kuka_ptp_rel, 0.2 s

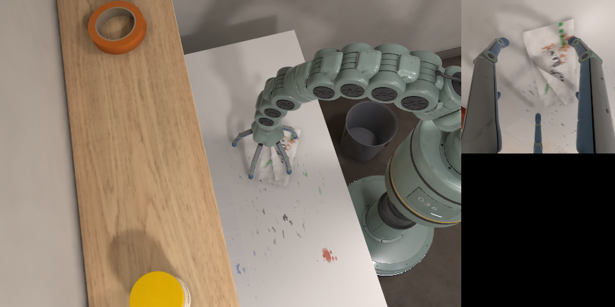R joints 70 21 2 19 -1 13 -110, 201 -491 27, 2 -1 -100, 78 63 1, 182, tips 0 -100 191, 97 -32 191, 59 81 192, -59 81 192, -96 -31 192. Torso joints 294. Camera 648 -246 1341, -27 -24 -93, -53 84 -6

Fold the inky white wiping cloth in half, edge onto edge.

PTP_REL {A1 -0.24, A2 -1.54, A3 -0.07, A4 -0.23, A5 -0.64, A6 1.99, A7 0.83}
